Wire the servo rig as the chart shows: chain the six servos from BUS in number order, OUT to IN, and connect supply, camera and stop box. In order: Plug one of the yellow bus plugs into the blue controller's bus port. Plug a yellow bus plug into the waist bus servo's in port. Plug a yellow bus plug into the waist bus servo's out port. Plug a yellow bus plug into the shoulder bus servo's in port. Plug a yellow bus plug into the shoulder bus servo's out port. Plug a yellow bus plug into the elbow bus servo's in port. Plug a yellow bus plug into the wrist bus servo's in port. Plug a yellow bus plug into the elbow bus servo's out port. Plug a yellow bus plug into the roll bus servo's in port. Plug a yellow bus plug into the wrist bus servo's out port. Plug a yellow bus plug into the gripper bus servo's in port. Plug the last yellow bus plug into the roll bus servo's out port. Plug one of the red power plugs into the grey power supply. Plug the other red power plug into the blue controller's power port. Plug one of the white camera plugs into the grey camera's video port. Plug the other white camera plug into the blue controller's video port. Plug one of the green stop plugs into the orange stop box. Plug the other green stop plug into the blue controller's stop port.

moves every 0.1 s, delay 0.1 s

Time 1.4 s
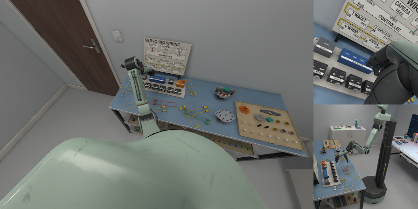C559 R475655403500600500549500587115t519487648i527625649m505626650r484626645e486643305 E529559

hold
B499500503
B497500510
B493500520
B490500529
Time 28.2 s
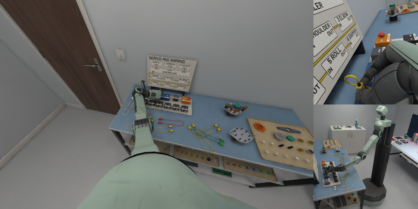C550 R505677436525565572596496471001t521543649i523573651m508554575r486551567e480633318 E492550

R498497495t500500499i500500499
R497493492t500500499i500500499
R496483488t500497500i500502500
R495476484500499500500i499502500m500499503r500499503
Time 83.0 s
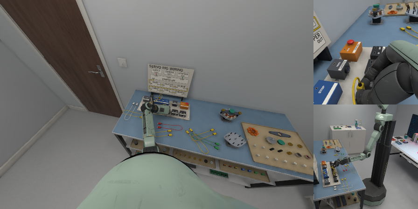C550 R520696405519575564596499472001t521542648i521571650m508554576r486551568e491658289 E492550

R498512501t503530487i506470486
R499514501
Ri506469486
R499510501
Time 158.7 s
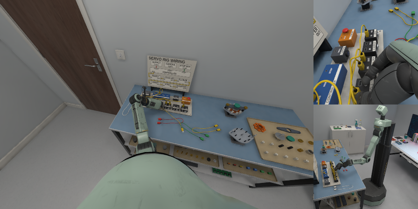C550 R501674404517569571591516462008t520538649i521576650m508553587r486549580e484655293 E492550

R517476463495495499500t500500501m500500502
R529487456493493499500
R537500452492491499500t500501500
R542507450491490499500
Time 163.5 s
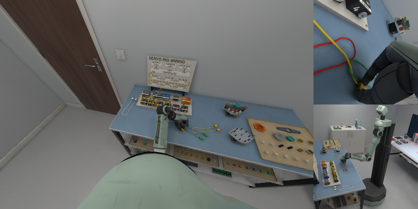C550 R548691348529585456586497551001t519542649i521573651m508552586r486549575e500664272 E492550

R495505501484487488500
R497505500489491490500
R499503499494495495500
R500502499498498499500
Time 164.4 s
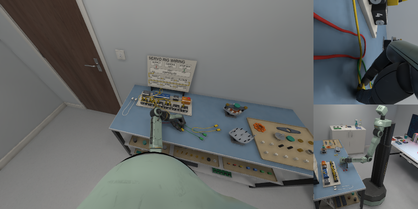C550 R548692349551567446575496566001t519542649i521573651m508552586r486549575e497664272 E492550

Rt503523492i504477492m500500496r500501497
Rm500500496r500501497
Rm500500496r500501497
Rm500500496r500501497
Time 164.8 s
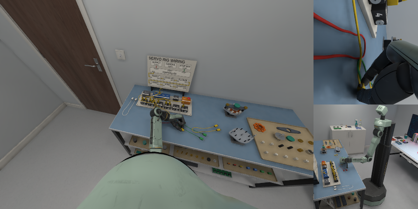C550 R548692349551567446575496566000t518543649i522572651m508553581r486550572e497664272 E492550

Rr500501497
R500499500m500501497r500501497
R501487502504502502500
R504473507510506503500
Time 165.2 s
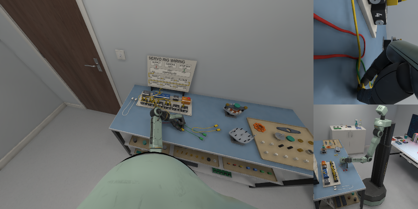C550 R548691348551567446575496566000t518543649i522572651m508553577r486551568e497664272 E492550

R509467515521512507500
R513470522532517510500
R515476524537519511500
R515482522537519511500
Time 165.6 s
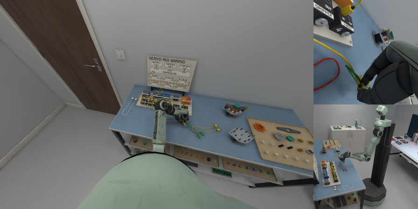C550 R551679357532589468588484545000t517543649i522572651m508554576r486551568e500662278 E492550

R514485521537520511500
R512488521537520512500
R512489521537519511500
R512491521537519510500
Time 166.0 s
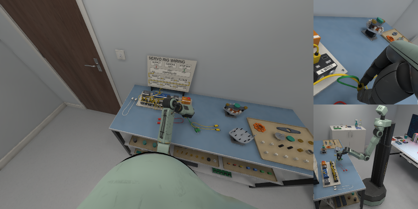C550 R556673369512598516599487507000t517544649i522572651m508554576r486551568e504662279 E492550

R512494524535518510500
R512496528533517510500
R510504526525513507500
R507512520514507504500
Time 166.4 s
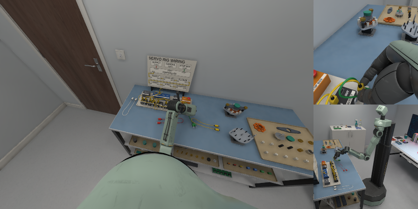C550 R562670382508580560597507478000t517544649i523572651m508554576r486551568e506663277 E492550

R504511512506503502500
hold
hold
hold
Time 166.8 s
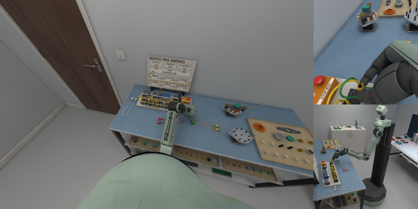C550 R563673387509574566596511474000t517544649i523572651m508554576r486551568e506662277 E492550

R503501507502503506500
R506502514504506513500
R507504515503506514500
R506506512502505512500
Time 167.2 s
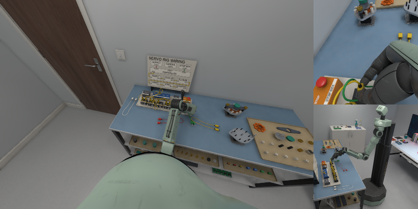C550 R564674391504573569592524469000t517544649i523572651m508554576r486551568e509661281 E492550

R503505506501503507500
R500504502
R501503500
R503501499
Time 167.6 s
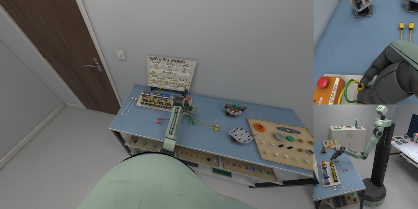C550 R566676393500572570588532466000t517544649i523572651m508554576r486551568e511659285 E492550

R504500499
R503501499
R499501500499500496500
R496502501498500491500
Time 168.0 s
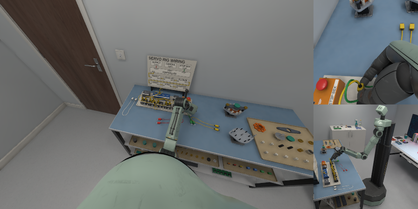C550 R567676393500572570589532467000t517543649i523572651m508554576r486551568e511659285 E492550

R494503502498500490500
R494504502498500491500
R496504501498500494500
R498503500
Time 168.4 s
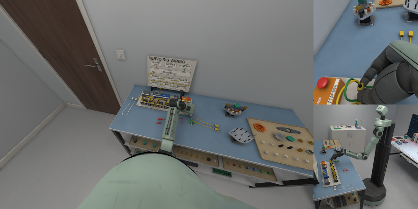C550 R565677394511573567592518466000t517543649i523572651m508554576r486551568e508659284 E492550

hold
hold
R498506501498500500500t504525491i503475490
R498509502497500499500t506533486i505468485
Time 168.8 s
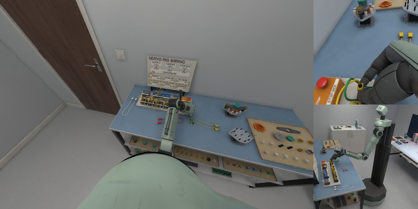C550 R565677394511573567592517466000t518543649i523572651m508554576r486551568e508660284 E492550

R498511502t506534485i505467484
R497514502
R496514502
R497513503
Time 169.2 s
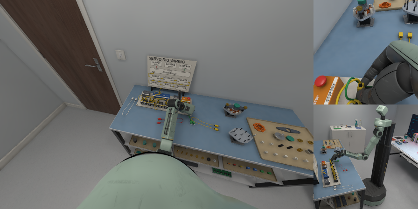C550 R565679394513574566593515465000t518544649i522571650m508554576r486551568e508659285 E492550

R497512502
hold
hold
hold
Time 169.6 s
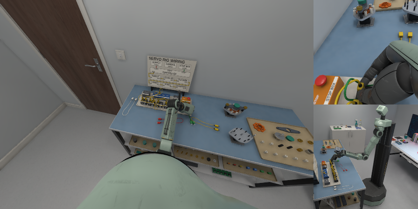C550 R565679394513574566593515465000t518544649i522571650m508554576r486551568e507660285 E492550

R499506500499500500500i505468485
R501501499500500500500t504525490i504475490m500500502r500499502
R501499499t502508497i500491497m500499508r500498507
R501498498t501496500i498502500m499499512r500499508
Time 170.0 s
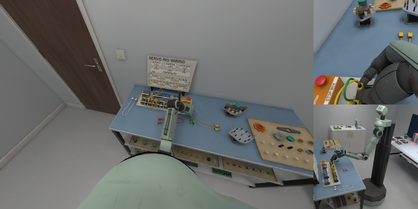C550 R565678393513574566593515465000t518543649i525571650m508553577r486551569e507660283 E492550

R500495495t501494500i496504500m499499510r500499507
R498491492t502495500i498504500m500500506r500499506
R497481488
R497474483499499499500i499501500
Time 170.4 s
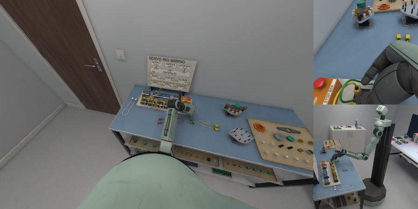C550 R564675391513574566593515465007t519537649i521575650m508552589r486549578e507660282 E492550

R500470473492493495500t500501500
R504469465484486491500t500501500i500499500
R509479462479483489500
R513491463477481487500
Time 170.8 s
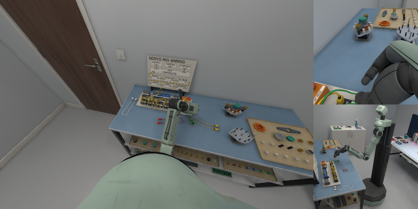C550 R565663377512582556597501478007t520537649i521575650m508552590r486548580e507662278 E492550

R515497466476480486500
R519499471476480486500
R523500476476481487500
R525500479476481487500
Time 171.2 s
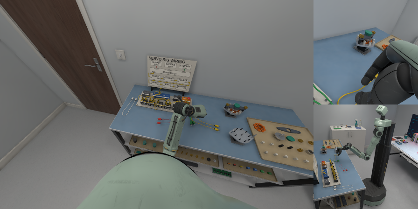C550 R573662362517595527597479512007t520538649i521574650m508552590r486548580e508664273 E492550

R527500482476480486500
R528501484476479486500
R530502487475479486500
R534505491475479485500
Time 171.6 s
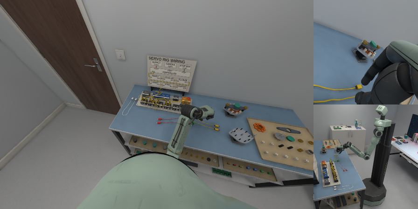C550 R586662353533594499582472550007t520538649i521574650m508552590r486548580e511664271 E492550

R537508496475478485500
R538514507474477484500
R538521520473476484500
R532526520478481487500
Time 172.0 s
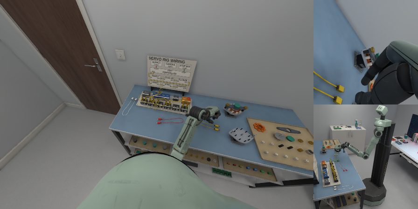C550 R604667353558579479553484583007t520538649i521574650m508552590r486548580e516663272 E492550

R522526513485487491500
R511518505493492494500
hold
R499500500500499500500
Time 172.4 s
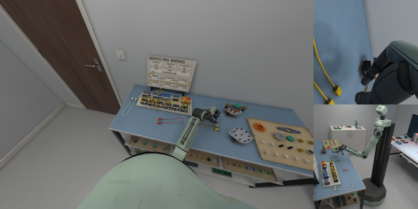C550 R613675358570567475536496593007t520538649i521574650m508552590r486548580e519661275 E492550

hold
R500501501
hold
R507504498t500498500i500502500
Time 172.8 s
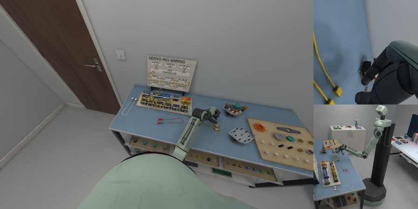C550 R612675358570567476536497593007t520538649i521574650m508552590r486548580e519661274 E492550

R517510494
R523515492
R526517492501499500500
R526518491
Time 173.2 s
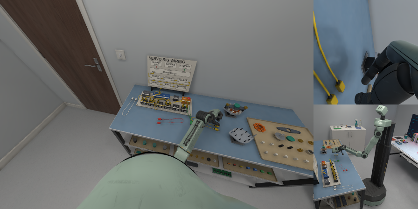C550 R620680355570567476536497593009t519536649i521576650m508552590r486548580e521661274 E492550

R524520491
R518521494
R511520496
R501514499
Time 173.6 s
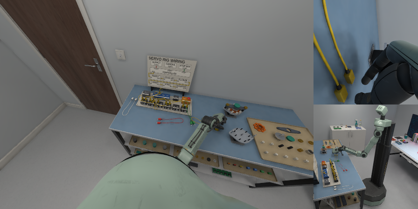C550 R630689352570567476535496594009t519536649i521576650m508552590r486548580e525660273 E492550

R492506502
R486501504
R485500504
R486500505
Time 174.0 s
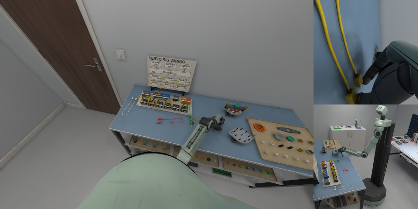C550 R626692353570567477535496594009t519536649i521576650m508552590r486548580e523661272 E492550

R487500505
R487501504
R487501503
R491501502
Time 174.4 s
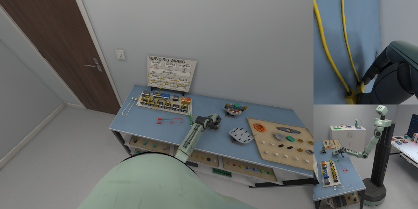C550 R620692355570567477535496594009t519536649i521576650m508552590r486548580e520662272 E492550

R496500501t501500500
R499500501
hold
hold
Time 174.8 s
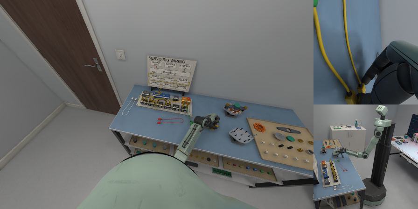C550 R619692356570567477535496594009t519536649i521576650m508552590r486548580e519662271 E492550

hold
Rt502501500i500499500
Rt501505500i500495500
hold
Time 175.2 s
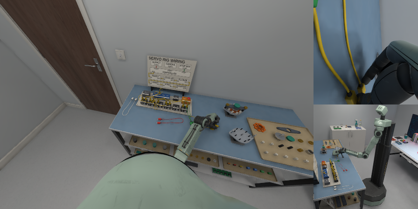C550 R619692356570567477535496594009t519536649i521576650m508552590r486549580e519662271 E492550

Rt501505500i501494500
Rt501502500
Rt501506498i501493498m500500499r500500499
Rt502514496i502486495m500500496r500500496
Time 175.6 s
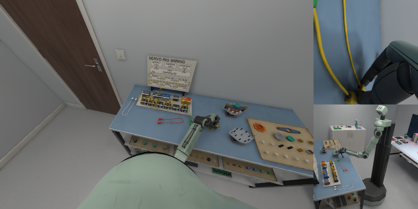C550 R619692356570567477535496594003t519539649i521571651m508552590r486548580e519662271 E492550

hold
Rt501509497i501492497m500500496r500500496
Rm500500496r500500497
Rm500500496r500500497
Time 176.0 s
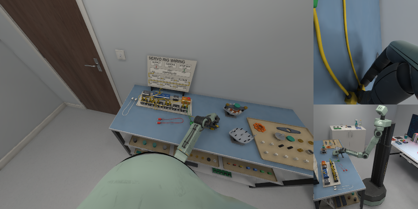C550 R619692356570567477535496594002t519540648i521570650m508553585r486549575e519662271 E492550

Rm500500496r500501497
Rm500500496r500501497
hold
R498489499501500501500m500500496r500501497
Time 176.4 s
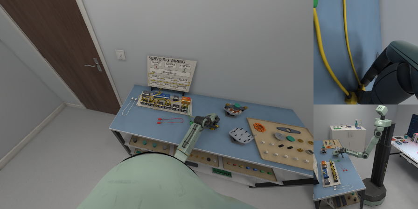C550 R619692356570567477535496594002t519540648i521571650m508553580r486550571e519662271 E492550

R495473497503502502500
R484462492508506504500m500501497r500501497
R472459485513510507500t502510498i502490497r500501498
R462462483517514509500t502512497i502488496r500501499
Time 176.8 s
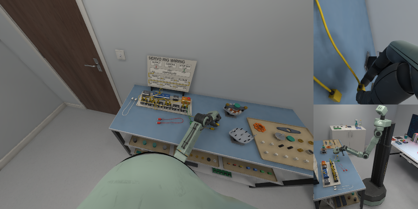C550 R613680353566572479541489591002t519540648i521571650m508553576r486551568e518663270 E492550

R455468486520517511500t502514496i502486495
R452478494522519513500t502516495i502484494
R452486503523520513500t502518494i503482493
R453492511523520513500t502519493i503481493
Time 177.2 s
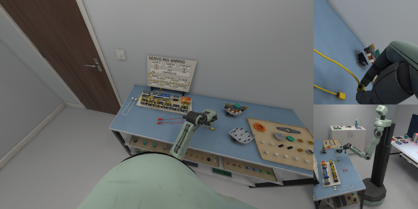C550 R596669349550586489562474574002t519541648i521570650m508554576r486551568e511665265 E492550

R454497514523519513500
R456500516523519513500
R458500516522519513500
R458501516522518513500
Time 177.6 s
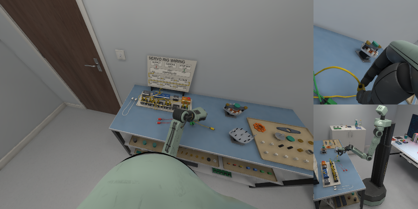C550 R572667356531594512587467537001t519541648i521570650m508554576r486551568e505666264 E492550

R458501518522518513500
R459502521522518512500
R460502526522517512500
R463502533521517512500
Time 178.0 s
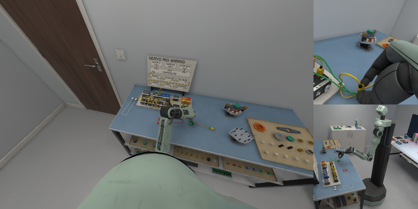C550 R553667366521590538597477501001t519541648i521570650m508554576r486551568e501666265 E492550

R467502540521516512500
R472506545519514511500
R477509545515512509500
R486514535510508506500
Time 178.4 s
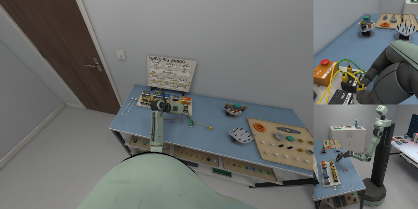C550 R540668385518579559596497474001t519541648i521570650m508554576r486551568e498663276 E492550

R495516522506504503500
R499510509503501502500
hold
Rt503515495i503484494
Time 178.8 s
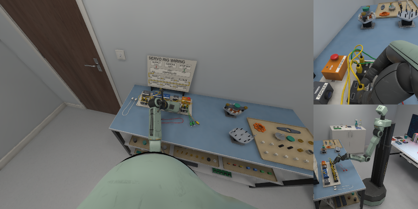C550 R537673393519574564595504468001t519541648i521570650m508554576r486551568e497661282 E492550

Rt503509498i502490497
R501501502500500502500t502507499i501492498
R505501508501500508500t502507498
R508502513503499514500
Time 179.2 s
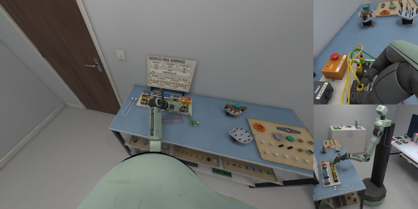C550 R537673394516575564594507468003t520540649i521571650m508554576r486551568e497661283 E492550

R509504513503499515500t502509497
R507505511502500512500t502511497i502489496
R503505506501500507500t501513496i502486495
R501504502t501511497i502488496
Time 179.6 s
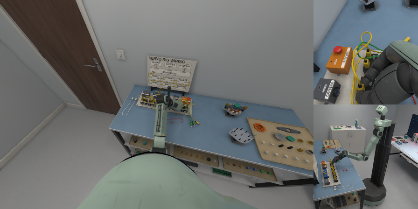C550 R540675400502574567591526469002t520541648i521570650m508554576r486551568e501658287 E492550

R502503500t501509498i502491497
R503501499t501508498
R504500499i501492498
R503501499499500498500
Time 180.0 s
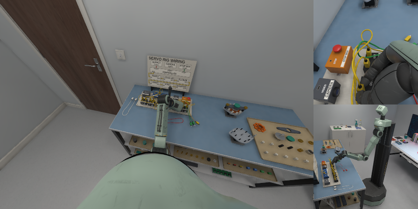C550 R541676400501574567591527469003t519540648i522570650m508554576r486551568e502658287 E492550

R498502500498500493500
R493502502497500488500
R492504503497500486500t501511497i502489496
R492505502497500487500t501513497i502487496
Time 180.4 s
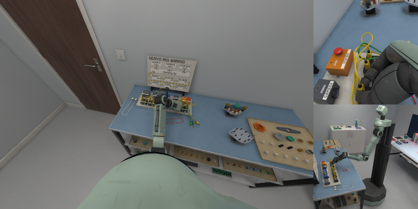C550 R540677400510575565594515469003t520540648i521571650m508554576r486551568e500658288 E492550

R494504501498500492500t501515496i503486495
Rt501516495i503484494
Rt501518494i503481493
Rt501519494i502481493
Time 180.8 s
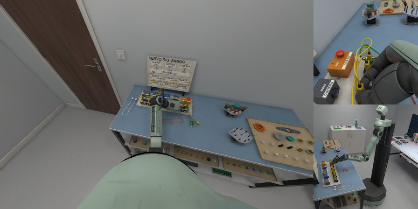C550 R539677400518575564595505468002t520541648i523570650m508554576r486551568e498658288 E492550

hold
R500504501t502523492i503476491
R499507501499500500500t503530487i505470486
R498510501499500499500t503531487i506468486
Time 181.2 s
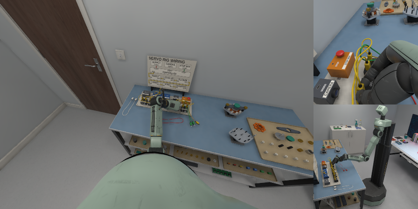C550 R539677400518575564595504468001t520542648i521570650m508554576r486551568e498659288 E492550

R498513501t503531487i506468485
R499514501t503531487
hold
hold
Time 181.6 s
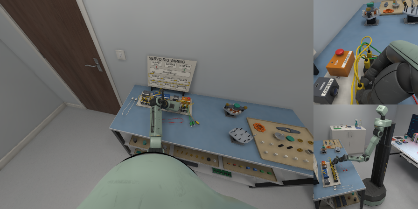C550 R539679401519575564595503468001t520542648i522570650m508554576r486551568e497659288 E492550

R500505501
R500501500500500500500t502522492i503477491m500500502r500499503
R499500499t500506498i500493497m500499505r500497508
R499499498t500497500i499504500m499499511r500499508
